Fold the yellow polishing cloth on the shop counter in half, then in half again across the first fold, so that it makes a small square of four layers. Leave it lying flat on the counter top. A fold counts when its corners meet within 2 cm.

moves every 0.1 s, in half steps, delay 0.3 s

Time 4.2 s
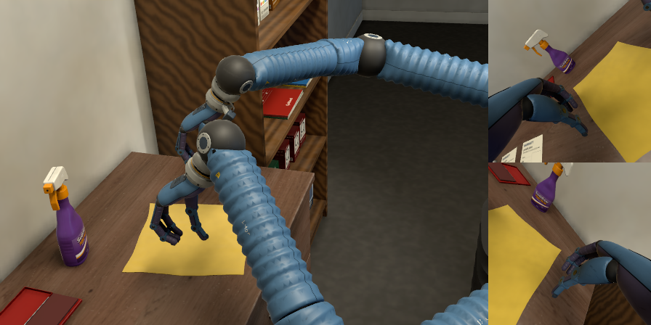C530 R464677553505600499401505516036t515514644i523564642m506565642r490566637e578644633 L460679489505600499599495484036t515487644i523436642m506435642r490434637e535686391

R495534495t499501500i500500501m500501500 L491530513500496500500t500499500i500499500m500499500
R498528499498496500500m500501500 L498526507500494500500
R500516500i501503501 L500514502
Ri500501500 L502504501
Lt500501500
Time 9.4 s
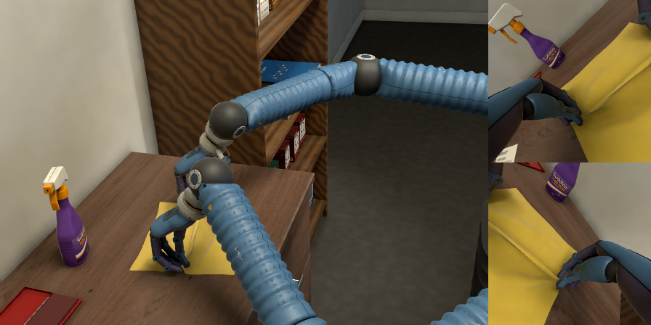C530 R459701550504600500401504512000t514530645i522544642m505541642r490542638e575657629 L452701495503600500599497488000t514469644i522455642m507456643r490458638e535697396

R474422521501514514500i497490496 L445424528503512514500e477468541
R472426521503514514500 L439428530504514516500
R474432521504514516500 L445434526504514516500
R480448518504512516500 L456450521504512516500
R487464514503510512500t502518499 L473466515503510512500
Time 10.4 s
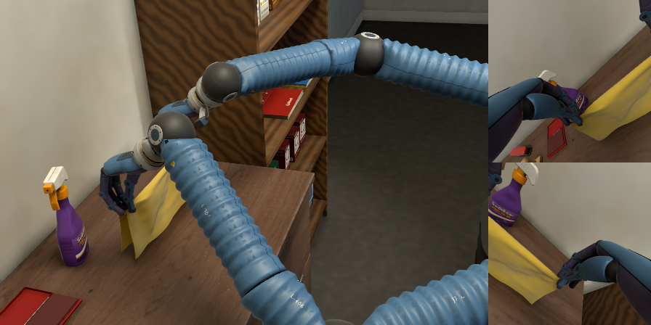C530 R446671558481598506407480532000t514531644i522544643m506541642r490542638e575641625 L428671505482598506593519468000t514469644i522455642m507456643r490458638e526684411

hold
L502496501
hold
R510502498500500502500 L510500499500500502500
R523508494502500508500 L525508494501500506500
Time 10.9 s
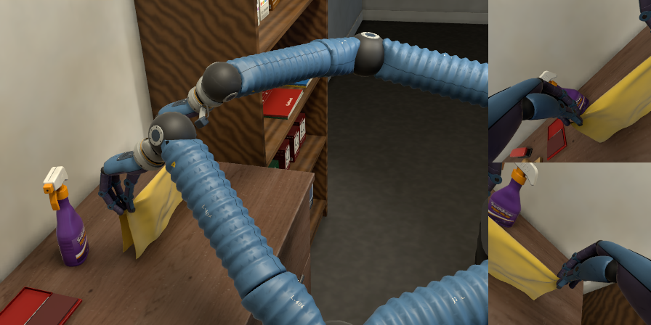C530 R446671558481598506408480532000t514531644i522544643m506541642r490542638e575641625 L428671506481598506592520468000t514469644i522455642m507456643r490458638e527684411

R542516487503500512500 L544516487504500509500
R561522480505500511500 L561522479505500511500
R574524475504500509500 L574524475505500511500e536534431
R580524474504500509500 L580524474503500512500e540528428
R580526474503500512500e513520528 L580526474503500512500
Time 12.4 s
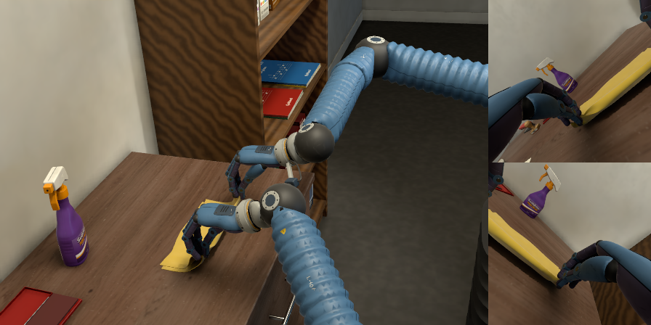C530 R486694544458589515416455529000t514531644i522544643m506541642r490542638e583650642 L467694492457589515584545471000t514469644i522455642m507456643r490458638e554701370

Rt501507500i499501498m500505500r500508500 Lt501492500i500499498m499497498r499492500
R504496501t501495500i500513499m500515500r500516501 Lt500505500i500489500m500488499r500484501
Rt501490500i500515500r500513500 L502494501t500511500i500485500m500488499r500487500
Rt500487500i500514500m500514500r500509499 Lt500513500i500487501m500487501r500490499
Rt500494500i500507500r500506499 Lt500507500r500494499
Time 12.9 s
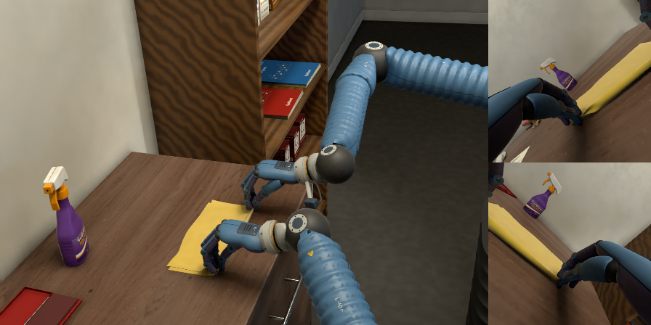C530 R492700542450585518420447528000t514532645i523545643m506543642r490544637e582654642 L474700490450585517580553473000t515467644i523454642m506454642r490456637e561703363

R502496500t500497500i500502500 Lt500502500i500499500m500497500
R504496499t500497499r500503500 L502496501500502500500t500502500m500499500
R516488498498496492500t500492499i500504500m500504500r500505500 L508492498496510499500t500506500i500497500m500496500r500495500
R531476498496490483500t500488499i500507500m500508500r500508500 L513484495491520496500t500511500i500493500m500493500r500492500
R551458506494488477500t500487499i500510500m500510500r500510500 L521474495488530495500t500513499i500492500m500493500r500492500
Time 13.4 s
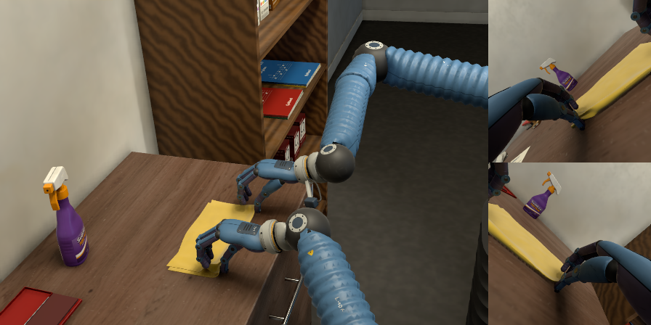C530 R492700542450585518420447528023t515523645i523562642m506561642r490561637e582653642 L474700490450585517580553473023t515477644i523438642m506439642r489439637e561703363

R568448518496488474500t500488499i500510500m500511500r500510500 L526468498488536493500t500506500
R573442537496488474500t500489499i500511500m500511500r500511500 L525464502486538493500t500501500i500498500
R571442554496486474500t500489498i500511500m500511500r500511500 L522464507486538493500t500498500
R565446570495486472500t500489498i500511500m500510500r500511500 L515464517486536493500
R559448578495486472500t500489498i500510500m500510500r500510500 L508466525486536493500
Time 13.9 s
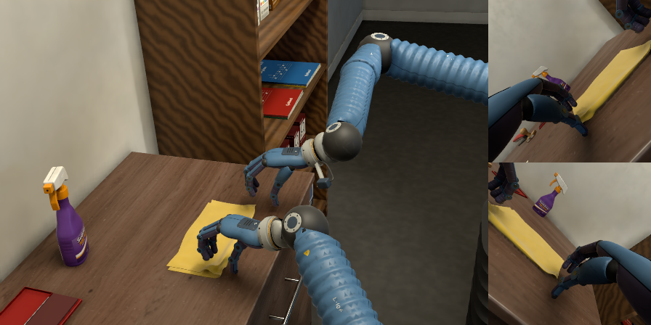C530 R503693542463592512411461522046t515511644i523572642m506572642r490573637e588648648 L478696489457588520575547453043t515489644i523431642m506431642r489430637e563696358

R553452586496488474500t500488499i500510500m500510500r500510500 L500472531486538493500
R549454589494488475500t500490501i500511500m500511500r500511500 L494476534486538493500
R542460584494488475500t500489500i500511500m500511500r500511500 L489480538486538493500
R534464578495488472500t500488498i500511500m500511500r500511500 L487486540485536491500
R526472563496486474500t500488497i500510500m500511500r500510500 L486490541486536493500
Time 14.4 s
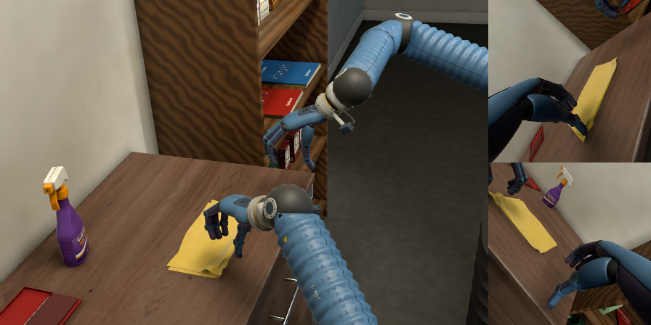C530 R520680560484599505402483512081t515494642i523589642m506589642r489590637e607642666 L481689493469593520556535425041t515486644i523430642m506431642r489429637e558689361

R518478547496486474500t500490497i500510500m500511500r500510500 L483492539486536493500
R511486526498492482500t500493498i500507500r500507500 L483496539486536493500
R504492509 L483498539486538493500e452496572
L483500539484538494500
R502496501 L483500539484536496500
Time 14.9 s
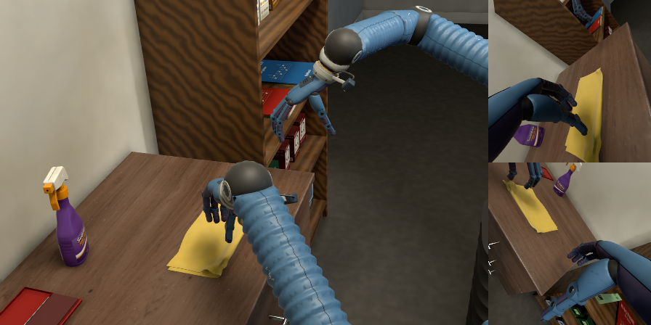C530 R529673578507600500400507500116t515477640i523607642m506608642r489608637e621641677 L478686503482597516529521407041t515486644i523430642m506431642r489429637e546689375

L485506539486536493500
L485506539486536493500
L487508536484536494500
L489508532484536496500
L493506522486534495500
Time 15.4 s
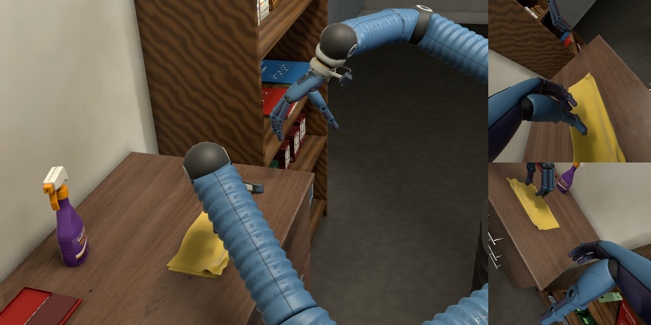C530 R529672579510599500401510499116t515473639i523611642m506611642r489611637e621641677 L473688513492599507496507400041t515486644i523430642m506431642r489429637e534688394

L496502517488528495500
L499500511491518496500
hold
hold
hold
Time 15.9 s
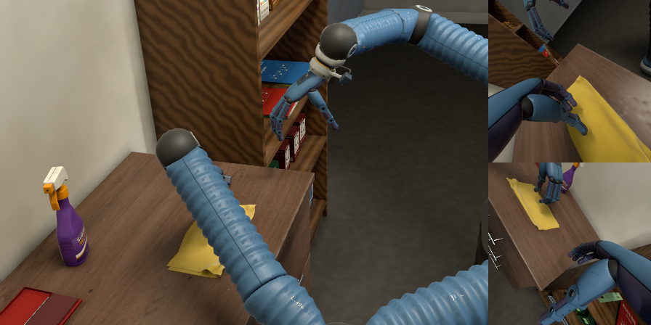C530 R529672579510599500401510499116t515473639i523611642m506611642r489611637e621641677 L470691519498600497465496406041t515486644i523430642m506431642r489429637e526685411

L503520495
L504540493e507520488
L505546495500498502500
L505536497
L504528499
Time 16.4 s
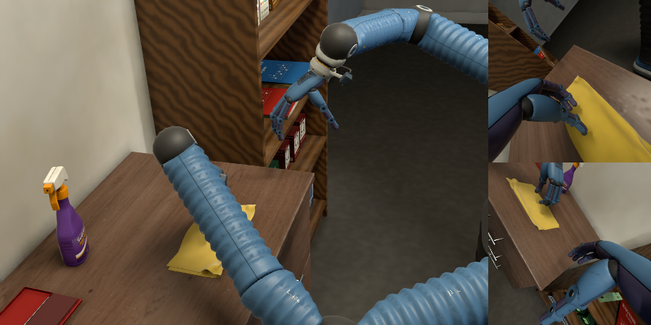C530 R529672579510599500401510499116t515473639i523611642m506611642r489611637e621641677 L470692520498600495462494408041t515486644i523430642m506431642r489429637e526685413

L504518499502498500500
R502498501 L504510499
hold
hold
Lt500498500i500500501m500501500r500501500
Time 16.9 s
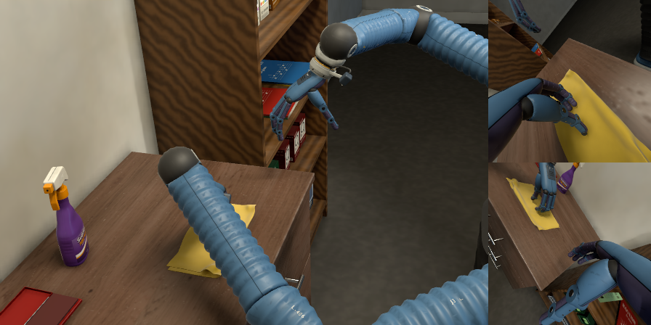C530 R529672579510599500401510499116t515473639i523611642m506611642r489611637e621641677 L471702519498600495464495407041t515486644i523431642m506431642r489429637e528690409

Lt500495500i500504500m500505500r500505500
hold
Lt500495500i500504500m500505500r500504500
Lt501495500i500503501m500505500r500504500
Lt501495500i500503501r500504500
Lt500495500i500504500m500505500r500504500
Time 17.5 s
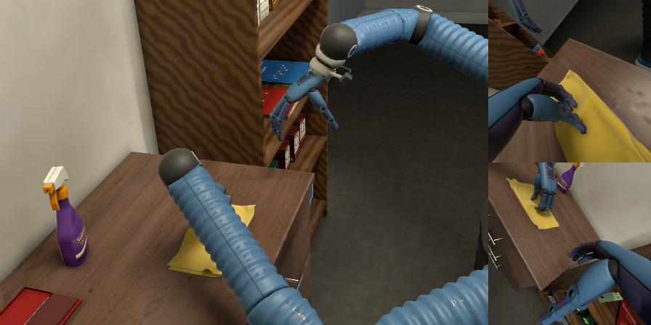C530 R529672579510599500401510499116t515473639i523611642m506611642r489611637e621641677 L471702519498600496464495407034t514483644i523434642m506435642r489433637e528690409

Lt500495500i500505500m500505500r500504500
Lt500495500m500505500r500504500
Lt500495500i500504500m500505500r500504500
Lt500495500i500504500m500505500r500504500
Lt500495500i500504500m500505500r500504500
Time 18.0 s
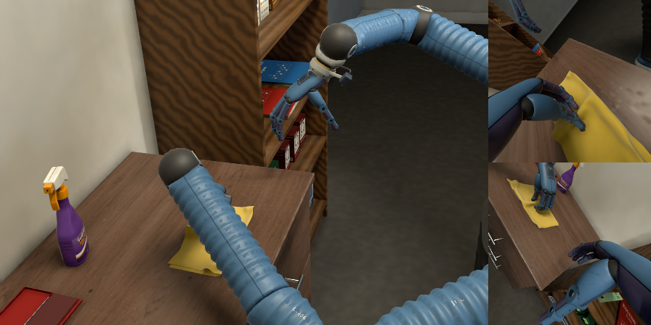C530 R529672579510599500401510499116t515473639i523611642m506611642r489611637e621641677 L471702518498600495464495407023t515479644i523440642m506442642r489439637e528690409

Li500504500m500505500r500504500
Lt501495500i500504500m500505500r500505500
L502502501500500500500t501495500i500504500m500505500r500505500
Lt501500500i500504500m500505500r500505500
Li500504500m500506500r500505500
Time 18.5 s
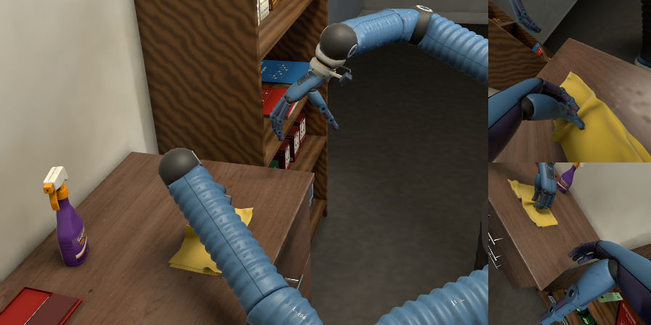C530 R529672579510599500401510499116t515473639i523611642m506611642r489611637e621641677 L471702518498600495464495407013t514476644i523446642m506450642r489446637e528690409

Li500505500m500506499r500505500
Li500505500r500505500
L502504500i500505500m500501499r500504500
Lt499500500i500505500
Lt500490500i499504497m500505497
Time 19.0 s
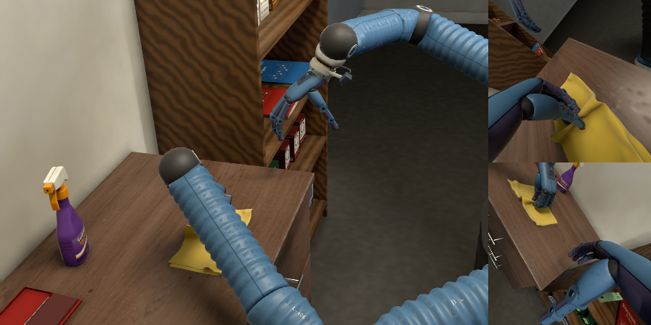C530 R529672579510599500401510499116t515473639i523611642m506611642r489611637e621641677 L471702519498600495464495407008t515477644i523452642m506456643r489454637e528690409

Lt501479499i497508495m500508496
Lt502469498i496511493m499510495
Lm499511495
Lt502471497i498512494
L502504501i498512494
